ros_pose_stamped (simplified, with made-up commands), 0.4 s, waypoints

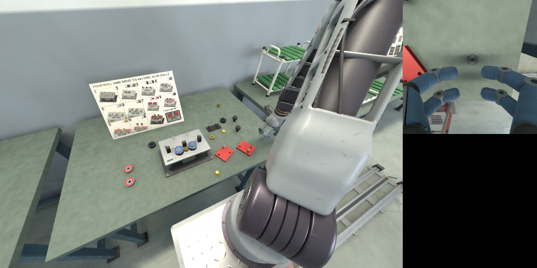R 562 -370 54, 1 0 -100, 1 -100 0, 31, tips 18 -24 131, 18 24 131, -18 24 131, -18 -24 131. Base. Head -24 48. Camera 268 158 593, 61 -27 -74, -41 -91 0
pose: {position: {x: 0.5621, y: -0.3697, z: 0.0537}, orientation: {x: 1.000, y: 0.004, z: 0.005, w: 0.000}}
gripper: {position: 0.0314}
thumb: {thumb_x: 0.0184, thumb_y: -0.0237, thumb_z: 0.1310}
index: {index_x: 0.0184, index_y: 0.0237, index_z: 0.1310}
middle: {middle_x: -0.0184, middle_y: 0.0241, middle_z: 0.1306}
ring: {ring_x: -0.0184, ring_y: -0.0242, ring_z: 0.1310}
base: {forward: 0.0000, left: 0.0000, turn_left: 0.000}
head: {pan: -0.420, tilt: 0.836}

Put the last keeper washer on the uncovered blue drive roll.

pose: {position: {x: 0.5621, y: -0.3766, z: -0.0037}, orientation: {x: 1.000, y: 0.004, z: 0.004, w: 0.004}}
gripper: {position: 0.0320}
thumb: {thumb_x: 0.0184, thumb_y: -0.0238, thumb_z: 0.1310}
index: {index_x: 0.0184, index_y: 0.0234, index_z: 0.1310}
middle: {middle_x: -0.0184, middle_y: 0.0230, middle_z: 0.1306}
ring: {ring_x: -0.0184, ring_y: -0.0230, ring_z: 0.1308}
base: {forward: 0.0000, left: -0.0001, turn_left: 0.000}
head: {pan: -0.423, tilt: 0.836}
